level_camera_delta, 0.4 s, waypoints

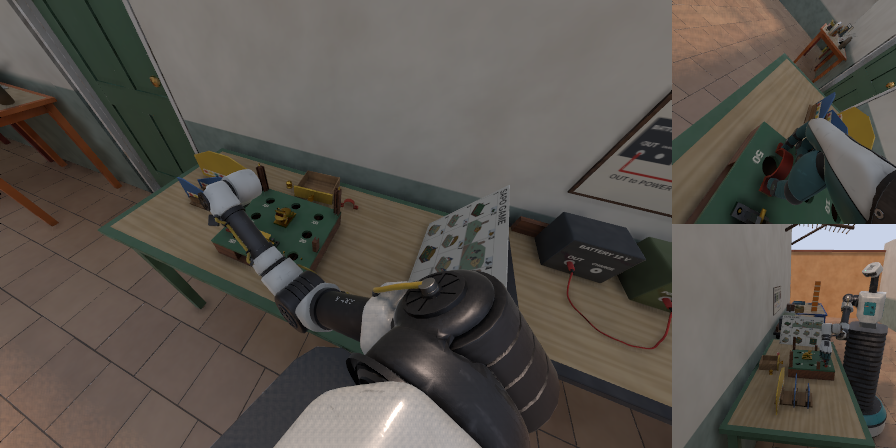R -305 556 472, 7 100 5, -93 4 37, 28, tips 15 16 124, 15 73 126, 6 45 62, -10 43 56, -22 42 51. Base. Head -46 46. Camera 665, 3 74 67, 100 -4 0

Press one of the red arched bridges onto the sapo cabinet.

R500507501500500500485t501518497i502483497m500499501r500500500l500500500
